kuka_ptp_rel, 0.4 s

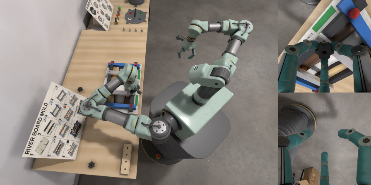R joints 119 76 -108 132 -116 113 -56, 334 -355 170, 0 1 -100, -29 -96 -1, 64, tips 0 -40 147, 35 20 147, -35 20 146. L joints 82 34 -77 127 -135 126 167, 380 122 116, 0 0 -100, -49 87 0, 28, tips 0 22 146, 19 -11 146, -19 -11 146. Torso joints 378. Base. Camera 6 358 1002, 34 -27 -90, -65 -76 -1

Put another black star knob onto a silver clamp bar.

R: GRIP(63.9)
L: PTP_REL {A1 -0.27, A2 -0.10, A3 -0.07, A4 0.33, A5 -0.23, A6 -0.04, A7 0.41}
L: GRIP(12.8)
L: SET_index({index_x -0.6, index_y 0.1, index_z -0.9})
